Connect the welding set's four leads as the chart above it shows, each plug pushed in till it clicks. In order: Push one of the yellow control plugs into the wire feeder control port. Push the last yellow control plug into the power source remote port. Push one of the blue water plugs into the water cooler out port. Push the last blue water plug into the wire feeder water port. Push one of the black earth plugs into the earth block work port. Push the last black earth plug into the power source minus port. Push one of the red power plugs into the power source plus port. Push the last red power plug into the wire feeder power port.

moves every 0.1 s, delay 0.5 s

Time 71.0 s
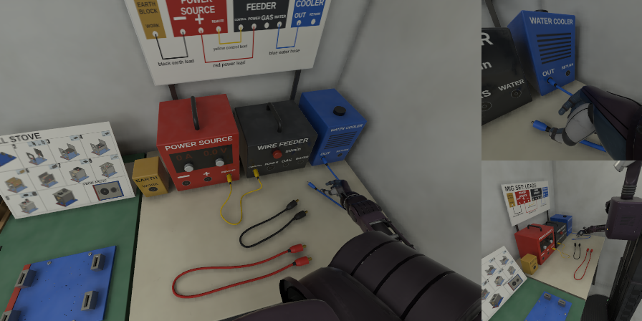C549 R579662356452574547570500572015t512520604i512559605m506536562r492534555l482533550e584608255 E473550

R495510503497501497500
R497509501
R499507500499500499500
hold
hold
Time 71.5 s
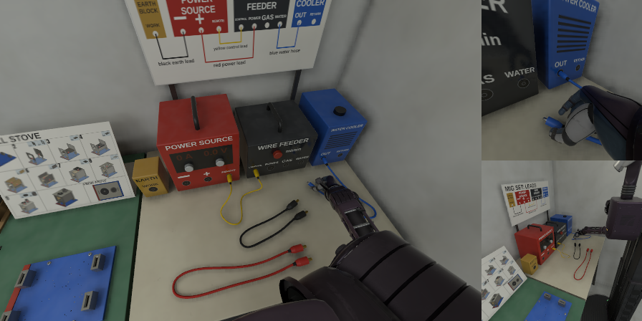C549 R573669362462583539572500569015t512520604i512559605m506536562r492534555l482533550e576615262 E473550

hold
Rt500504500i500495500
R500501499
Ri500495500
Rt499504500i500495500
Ri500495500
Rt499503500i500494500
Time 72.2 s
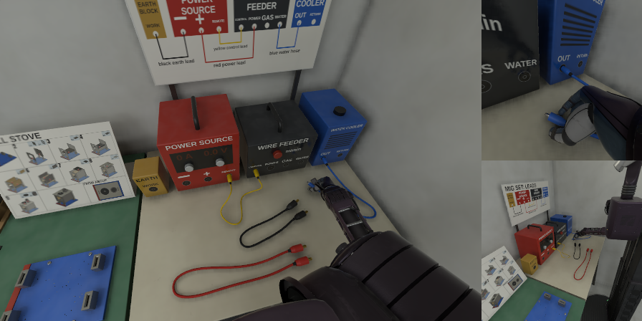C549 R573671362463585538572500569014t513521604i513558605m506536562r492534555l482533550e574616264 E473550

Rt500504500i501494500
Rt500504500i501496500
Rt500506498i501492497
Rt501512495i502486494m500500498r500500498l501501498
Rt501518493i503481492m500500497
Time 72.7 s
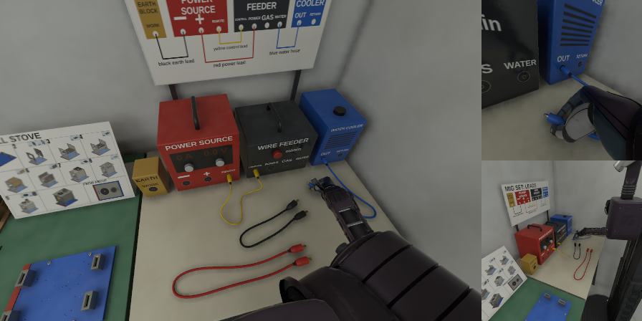C549 R573671362463585538572500569006t513526604i513552606m506536562r492534555l482533550e574616264 E473550

R499501500i503483493r500500497
R500501500502501502500m500500497l500500498
R500500499507501506500t501517494m500500497r500500498
R501500498510500510500r500500498l500500498
R501500498511500511500t501518494m500500497r500500498l500500498
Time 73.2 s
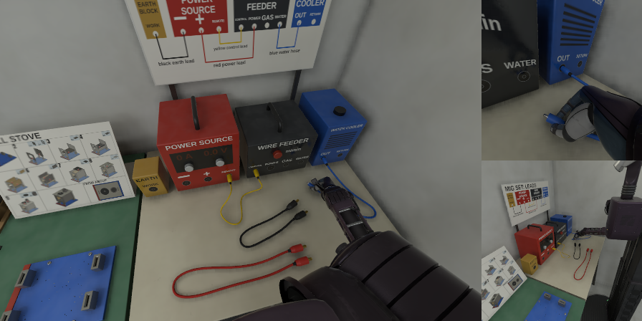C549 R573671362463585538572500569003t513527604i513549605m506536560r492534554l482533549e574616264 E473550

R501499499509500508500t501512496i502489496r500500498
Rt500508498i501493498m500500497r500500498l500501498
Rr500501498
Rm500501499
Rt501508498l500501499
